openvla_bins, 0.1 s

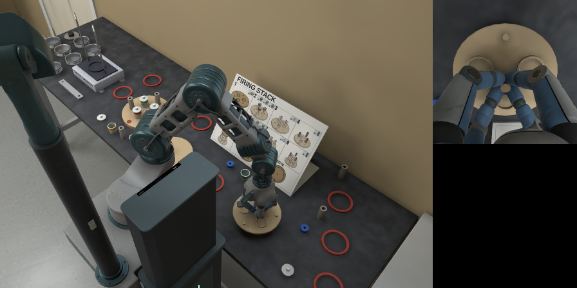R 141 223 1262, 0 67 74, -1 -74 67, 10, tips 0 -13 157, 14 0 157, 0 16 157, -14 0 157. Base. Camera 1907, 0 -67 -74

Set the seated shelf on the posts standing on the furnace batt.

127 122 124 128 128 128 0 128 128 128 128 128 128 128 128 128 128 128 128 128 128 128
